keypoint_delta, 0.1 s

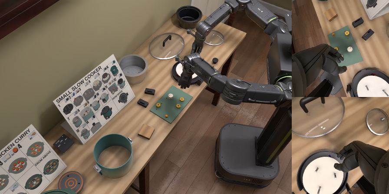R 283 1310 1321, -34 77 -53, 24 62 75, 19, tips 12 23 104, 18 55 105, 4 55 106, -11 55 102, -23 57 92. L 198 1245 1052, 9 80 59, 34 -58 74, 19, tips 13 -23 104, 18 -55 106, 3 -55 106, -10 -56 102, -23 -58 92. Base. Camera 1399, 0 80 60, 100 0 0

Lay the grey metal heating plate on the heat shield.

R500498502501502502499497496t500500500i500500500r500500500l500500500 L497493488500504496503499502t500500500i500500500m500500500r500500500l500500500 B500500500
